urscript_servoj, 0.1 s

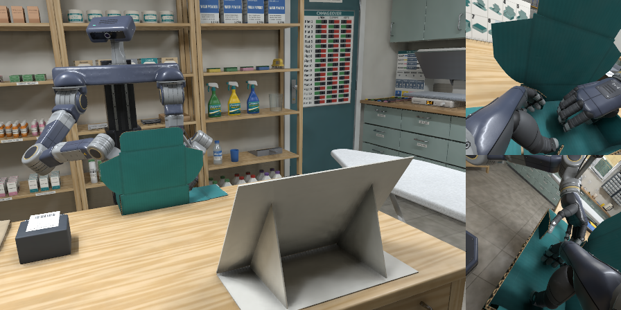R joints 28 54 -69 79 79 -76 -51, 480 -21 877, 0 1 -100, 0 100 1, 61, tips 15 8 124, 21 84 125, 4 84 125, -13 85 122, -27 87 109. L joints -7 10 16 104 41 -76 16, 490 81 909, 0 -77 -64, -100 -4 6, 68, tips 15 -4 124, 21 -88 125, 4 -85 126, -12 -86 122, -28 -88 110. Torso joints 578. Base. Camera 1774 -190 1347, -90 36 -25, 38 92 -3
servoj([0.4857, 0.9455, -1.1995, 1.3819, 1.3715, -1.3192, -0.8818]) # right
rq_move(92) # right
set_thumb([0.015, 0.008, 0.124]) # right
set_index([0.021, 0.084, 0.125]) # right
set_middle([0.004, 0.084, 0.125]) # right
set_ring([-0.013, 0.085, 0.122]) # right
set_little([-0.027, 0.087, 0.109]) # right
servoj([-0.1289, 0.1776, 0.2740, 1.8080, 0.7160, -1.3309, 0.2861]) # left
rq_move(74) # left
set_thumb([0.015, -0.004, 0.124]) # left
set_index([0.021, -0.088, 0.125]) # left
set_middle([0.004, -0.085, 0.126]) # left
set_ring([-0.012, -0.086, 0.122]) # left
set_little([-0.028, -0.088, 0.110]) # left
set_torso([0.578])
set_base([0.000, 0.000, 0.0000])

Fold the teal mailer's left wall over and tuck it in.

servoj([0.4832, 0.9335, -1.2104, 1.3652, 1.3583, -1.3072, -0.8927]) # right
rq_move(103) # right
set_thumb([0.015, 0.013, 0.125]) # right
set_index([0.021, 0.085, 0.126]) # right
set_middle([0.004, 0.085, 0.126]) # right
servoj([-0.1308, 0.1816, 0.2721, 1.8079, 0.7128, -1.3315, 0.2926]) # left
rq_move(23) # left
set_thumb([0.016, 0.006, 0.124]) # left
set_index([0.021, -0.099, 0.124]) # left
set_middle([0.004, -0.092, 0.125]) # left
set_ring([-0.012, -0.092, 0.121]) # left
set_little([-0.027, -0.092, 0.109]) # left
set_torso([0.577])
